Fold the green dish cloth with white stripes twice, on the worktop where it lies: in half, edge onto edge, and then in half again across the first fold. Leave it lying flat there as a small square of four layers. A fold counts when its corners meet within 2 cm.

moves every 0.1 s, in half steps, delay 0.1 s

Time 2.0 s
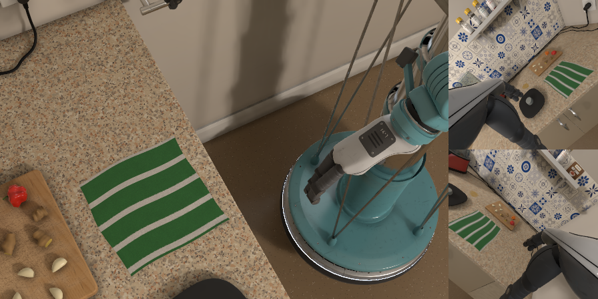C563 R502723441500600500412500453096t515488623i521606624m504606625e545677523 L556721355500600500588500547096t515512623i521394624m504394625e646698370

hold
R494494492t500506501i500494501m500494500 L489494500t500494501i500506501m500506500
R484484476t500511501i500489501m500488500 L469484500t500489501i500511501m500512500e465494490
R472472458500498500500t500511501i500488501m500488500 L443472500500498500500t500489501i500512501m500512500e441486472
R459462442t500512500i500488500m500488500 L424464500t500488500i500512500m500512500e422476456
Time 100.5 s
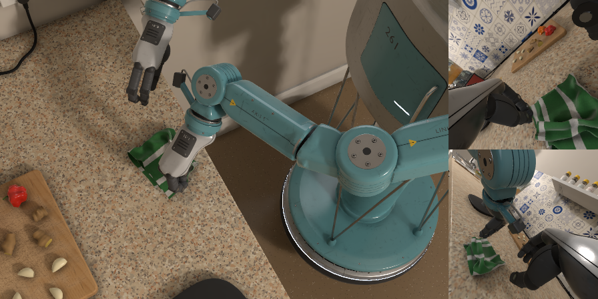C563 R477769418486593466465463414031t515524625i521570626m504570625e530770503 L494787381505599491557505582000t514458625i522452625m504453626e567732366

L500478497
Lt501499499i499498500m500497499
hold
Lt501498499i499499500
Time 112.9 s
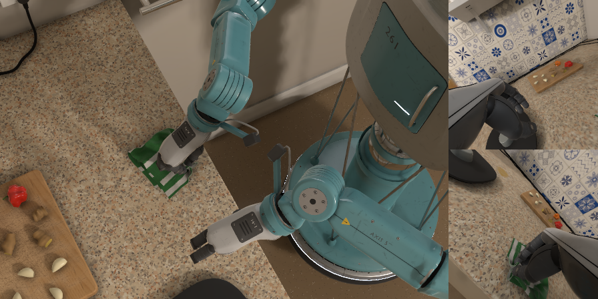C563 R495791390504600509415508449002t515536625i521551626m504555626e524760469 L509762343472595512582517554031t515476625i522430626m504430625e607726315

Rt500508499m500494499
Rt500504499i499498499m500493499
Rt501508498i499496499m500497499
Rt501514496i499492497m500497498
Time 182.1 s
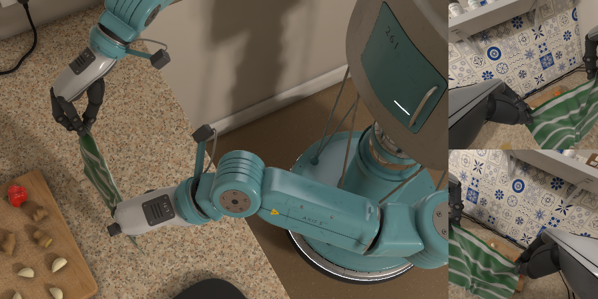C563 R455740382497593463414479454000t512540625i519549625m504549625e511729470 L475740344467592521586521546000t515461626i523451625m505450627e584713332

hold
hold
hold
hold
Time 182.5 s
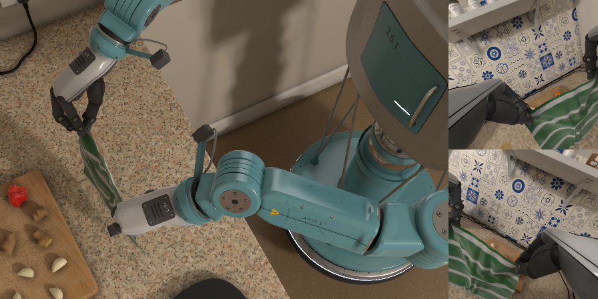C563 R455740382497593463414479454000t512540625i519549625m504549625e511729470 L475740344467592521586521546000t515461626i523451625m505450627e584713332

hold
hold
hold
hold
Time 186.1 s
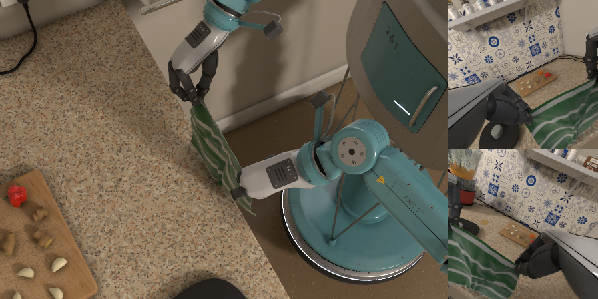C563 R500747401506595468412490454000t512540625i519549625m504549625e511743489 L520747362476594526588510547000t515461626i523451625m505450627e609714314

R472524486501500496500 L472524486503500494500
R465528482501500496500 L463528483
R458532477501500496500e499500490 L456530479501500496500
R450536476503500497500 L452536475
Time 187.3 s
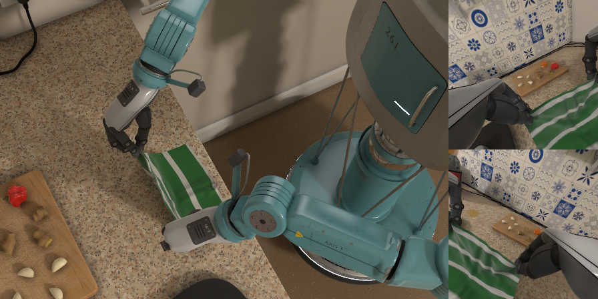C563 R472769386512595471412497453000t512540625i519549625m504549625e513745477 L492769348481594529588503547000t515461626i523451625m505450627e593724323

R473520487 L475520486
R483512492 L483512492
R492504494 L490504496
hold
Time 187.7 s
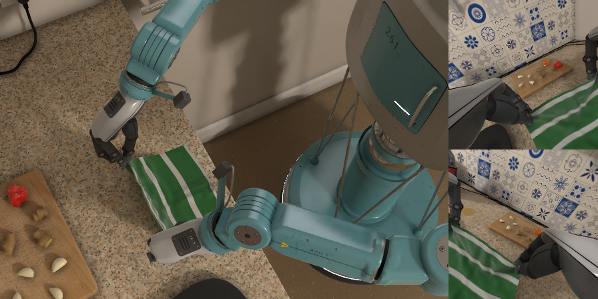C563 R468772384512595471412497453000t512540625i519549625m504549625e514745474 L488772345481594529588503547000t515461626i523451625m505450627e591726326

R500500500
hold
hold
hold
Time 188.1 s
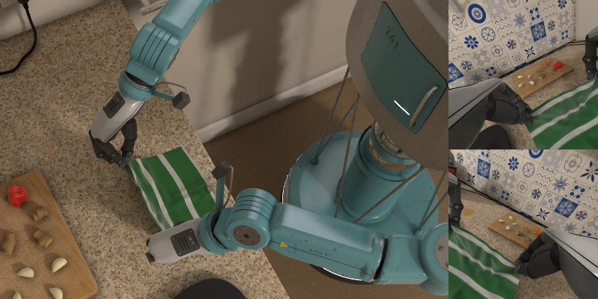C563 R468772384512595471412496453000t512540625i519549625m504549625e514745474 L488772345481594529588504547000t515461626i523451625m505450627e591726326

hold
hold
hold
hold
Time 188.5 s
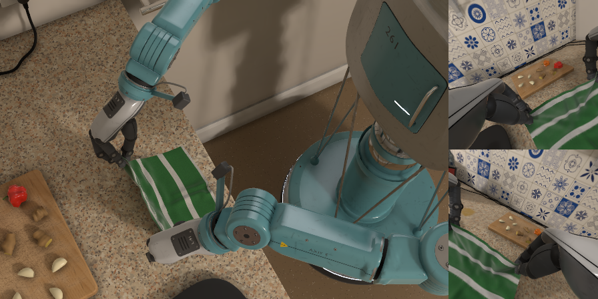C563 R468772384512595471412496453000t512540625i519549625m504549625e514745474 L488772345481594529588504547000t515461626i523451625m505450627e591726326

hold
hold
hold
hold
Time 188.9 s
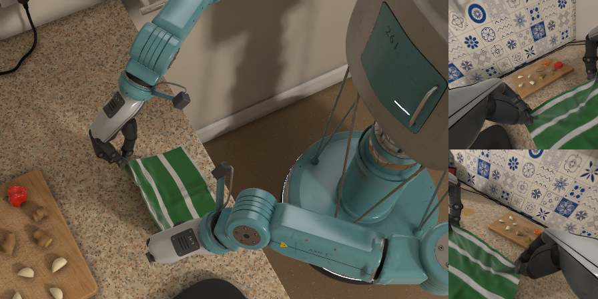C563 R468772384512595471412496453000t512540625i519549625m504549625e514745474 L488772345481594529588504547000t515461626i523451625m505450627e591726326

hold
hold
hold
hold
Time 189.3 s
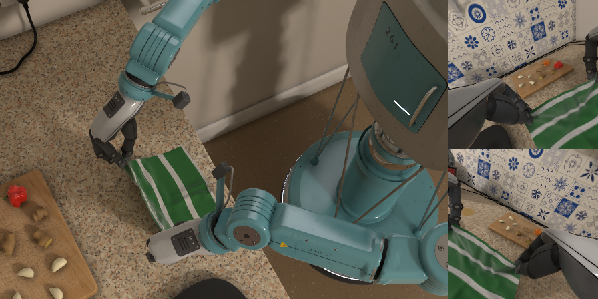C563 R468772384512595471412496453000t512540625i519549625m504549625e514745474 L488772345481594529588504547000t515461626i523451625m505450627e591726326

hold
hold
hold
hold
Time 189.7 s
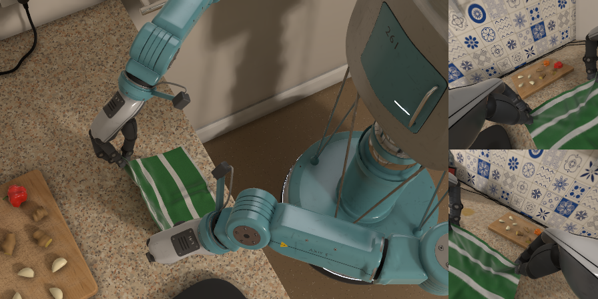C563 R468772384512595471412496453000t512540625i519549625m504549625e514745474 L488772345481594529588504547000t515461626i523451625m505450627e591726326

hold
hold
hold
hold
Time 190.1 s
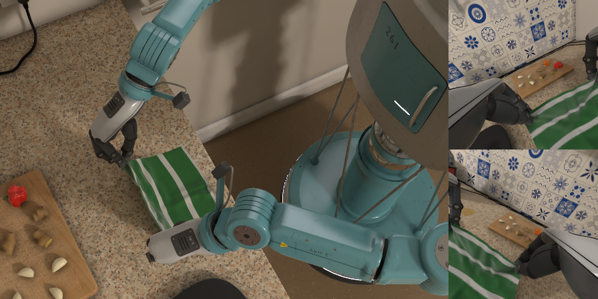C563 R468772384512595471412496453000t512540625i519549625m504549625e514745474 L488772345481594529588504547000t515461626i523451625m505450627e591726326

hold
hold
hold
hold
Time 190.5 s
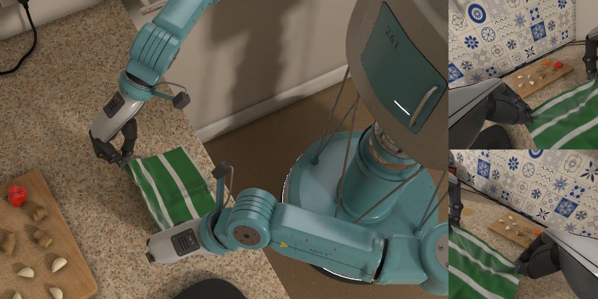C563 R468772384512595471412496453000t512540625i519549625m504549625e514745474 L488772345481594529588504547000t515461626i523451625m505450627e591726326

hold
hold
hold
hold
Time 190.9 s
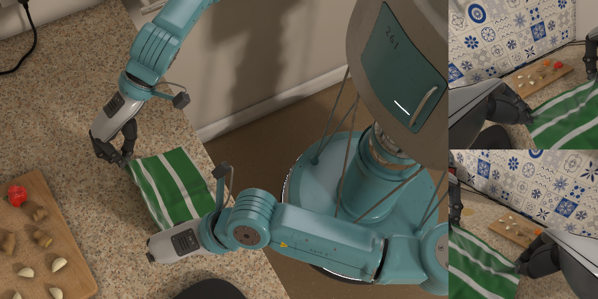C563 R468772384512595471412496453000t512540625i519549625m504549625e514745474 L488772345481594529588504547000t515461626i523451625m505450627e591726326

hold
hold
hold
hold
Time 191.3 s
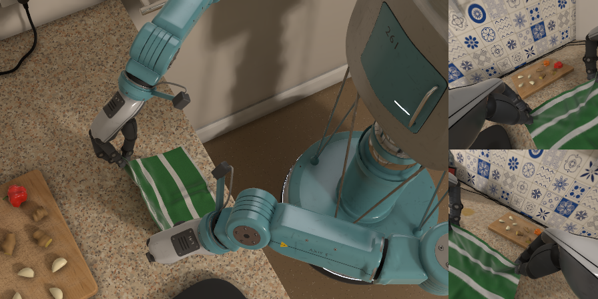C563 R468772384512595471412496453000t512540625i519549625m504549625e514745474 L488772345481594529588504547000t515461626i523451625m505450627e591726326

hold
hold
hold
hold
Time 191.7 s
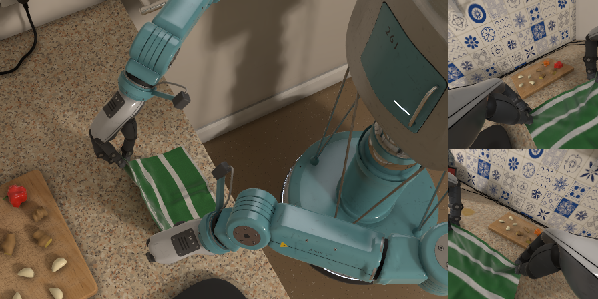C563 R468772384512595471412496453000t512540625i519549625m504549625e514745474 L488772345481594529588504547000t515461626i523451625m505450627e591726326

hold
hold
hold
hold
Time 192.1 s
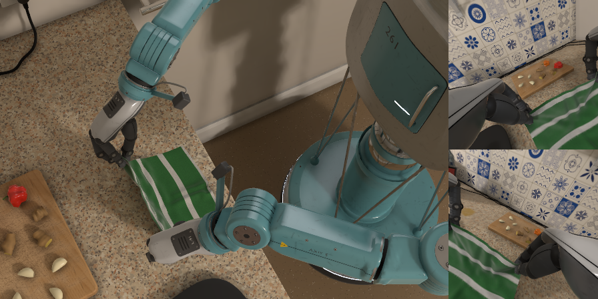C563 R468772384512595471412496453000t512540625i519549625m504549625e514745474 L488772345481594529588504547000t515461626i523451625m505450627e591726326

hold
hold
hold
hold
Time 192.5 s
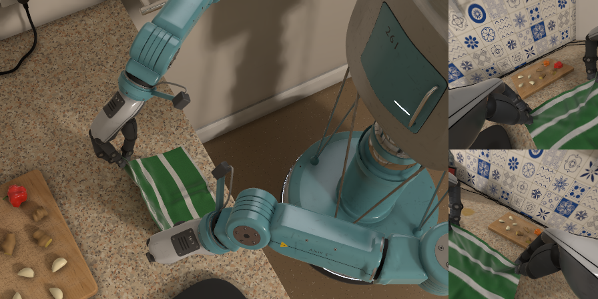C563 R468772384512595471412496453000t512540625i519549625m504549625e514745474 L488772345481594529588504547000t515461626i523451625m505450627e591726326

hold
hold
hold
hold
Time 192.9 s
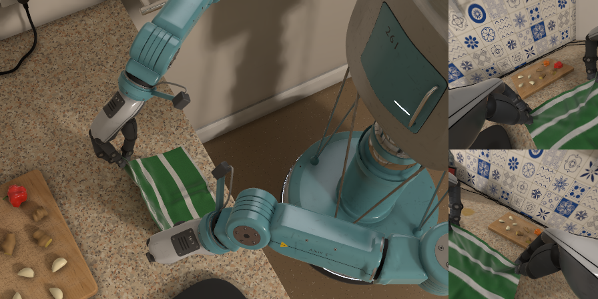C563 R468772384512595471412496453000t512540625i519549625m504549625e514745474 L488772345481594529588504547000t515461626i523451625m505450627e591726326

hold
hold
hold
hold
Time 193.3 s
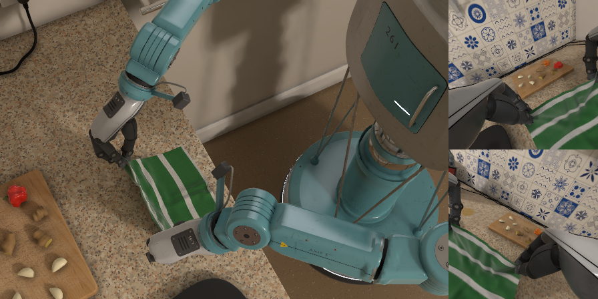C563 R468772384512595471412496453000t512540625i519549625m504549625e514745474 L488772345481594529588504547000t515461626i523451625m505450627e591726326

hold
hold
R506500503499500504500 L506500503497500503500
R513500507497498508500 L516500507496498507500
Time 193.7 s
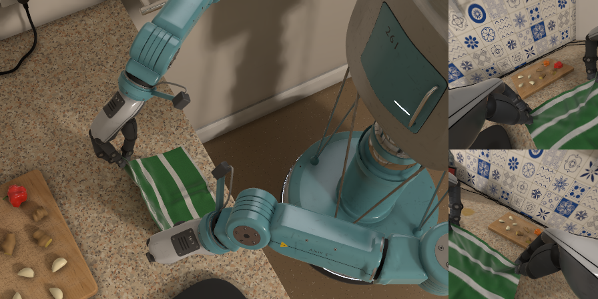C563 R468772384511595470412495453000t512540625i519549625m504549625e514745474 L489772345480594528588505547000t515461626i523451625m505450627e591726325

R523502514493498513500 L527502516493498513500
R534504520490498518500 L537504520490498518500e537508472
R541508524489498523500 L544510524489500523500
R545512525487498524500 L548512528487500524500
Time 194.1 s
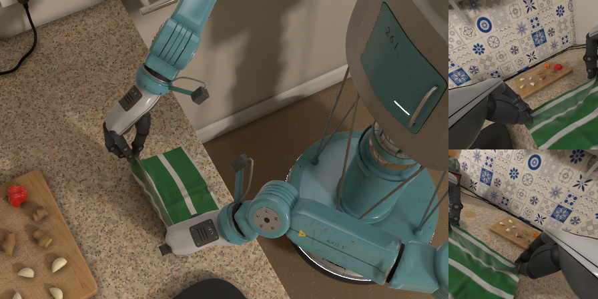C563 R474773387499593464414481453000t512540625i519549625m504549625e515752484 L495773349468592521586519547000t515461626i523451625m505450627e599728320

R548520525487498524500e524540561 L551518528487498524500
R550526527487498524500e528540559 L550526527487498524500
R545534525487498524500 L547534527486498525500
R542540523484498524500 L544540524486498525500
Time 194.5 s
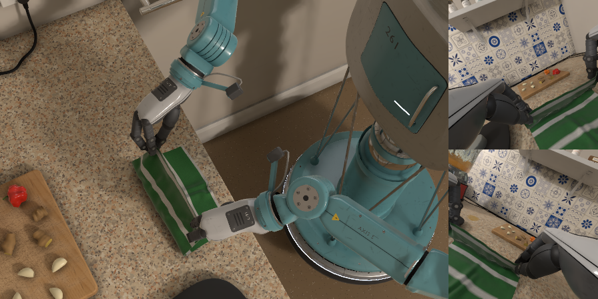C563 R484778393481587454421459455000t512540625i519549625m504549625e521761497 L506779355450586510579541545000t515461626i523451625m505450627e607738318

R534544520486498523500 L535542521487498524500
R528544517489498520500 L530542518489500523500
R521538513490498518500 L523538514490500518500
R514530508492498514500 L517530511493498513500e513528510
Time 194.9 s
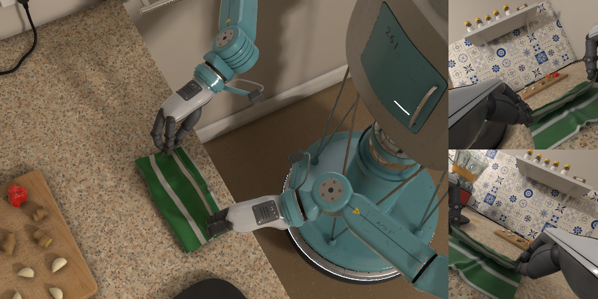C563 R489786396471580447427446458000t512540625i519549625m504549625e531771504 L511786358439579504573554542000t515461626i523451625m505450627e613750320

R507518504 L508516506496498507500
R501508501500500503500 L503506503
R500502500
hold
